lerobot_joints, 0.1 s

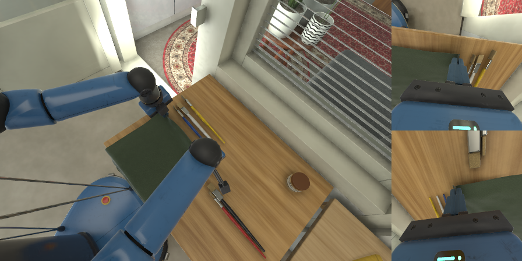R joints -14 2 84 -4 -72 -75, 496 -127 38, 27 0 -96, -96 0 -27, 2. L joints -14 2 85 -4 -72 -75, 495 127 38, 27 0 -96, 96 0 27, 2. Torso joints 785. Base. Camera 293 -200 679, 35 27 -90, 76 -65 9
{"right_j1.pos": -13.9, "right_j2.pos": 2.4, "right_j3.pos": 84.4, "right_j4.pos": -3.6, "right_j5.pos": -71.8, "right_j6.pos": -75.5, "right_grip.pos": 2, "left_j1.pos": -14.0, "left_j2.pos": 2.3, "left_j3.pos": 84.6, "left_j4.pos": -3.9, "left_j5.pos": -71.9, "left_j6.pos": -75.3, "left_grip.pos": 2, "t1.pos": 785.1, "forward.pos": 0.0, "left.pos": 0.0, "turn_left.pos": 0.0}

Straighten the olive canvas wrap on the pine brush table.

{"right_j1.pos": -14.9, "right_j2.pos": -2.0, "right_j3.pos": 88.5, "right_j4.pos": -6.2, "right_j5.pos": -64.0, "right_j6.pos": -73.5, "right_grip.pos": 4, "left_j1.pos": -15.2, "left_j2.pos": -2.3, "left_j3.pos": 88.8, "left_j4.pos": -6.6, "left_j5.pos": -63.6, "left_j6.pos": -73.2, "left_grip.pos": 3, "t1.pos": 785.1, "forward.pos": 0.0, "left.pos": 0.0, "turn_left.pos": 0.0}
